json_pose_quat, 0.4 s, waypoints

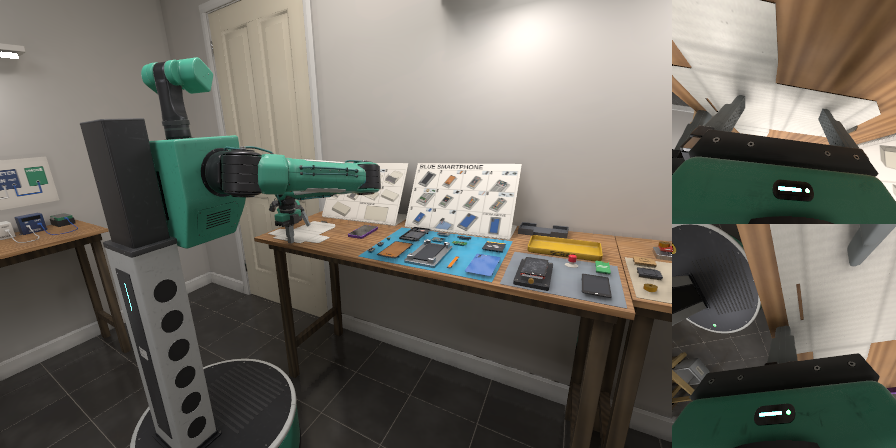R 421 -48 13, -1 -1 -100, 100 -1 -1, 0. L 566 34 17, 0 -51 -86, 100 1 0, 110. Base. Camera -501 -982 449, 77 58 -28, 58 -81 -7
{"right": {"position": [0.421, -0.048, 0.013], "rotation": [0.002, -0.710, -0.704, 0.005], "gripper": 0.000}, "left": {"position": [0.566, 0.034, 0.017], "rotation": [0.188, 0.680, 0.683, -0.187], "gripper": 0.110}, "base": [0.000, 0.000, 0.000]}

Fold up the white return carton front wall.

{"right": {"position": [0.428, -0.048, 0.025], "rotation": [-0.001, -0.708, -0.706, -0.002]}, "left": {"position": [0.565, 0.035, 0.005], "rotation": [0.185, 0.678, 0.687, -0.184]}}
